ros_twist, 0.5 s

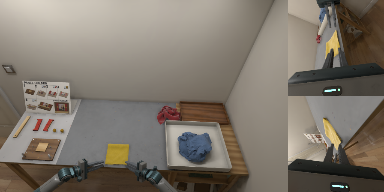R 536 -92 42, 50 77 -40, -61 -1 -79, 20. L 529 91 41, 52 -75 -40, -61 -1 -79, 20. Base. Camera -75 -227 1349, 71 3 -70, 5 -100 2

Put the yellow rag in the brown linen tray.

right_twist: {linear: {x: -0.008, y: -0.011, z: 0.015}, angular: {x: 0.00, y: 0.00, z: 0.00}}
right_gripper: {position: 0.020}
left_twist: {linear: {x: -0.006, y: 0.010, z: 0.016}, angular: {x: 0.00, y: 0.00, z: 0.00}}
left_gripper: {position: 0.020}
cmd_vel: {linear: {x: 0.000, y: 0.000}, angular: {z: 0.000}}
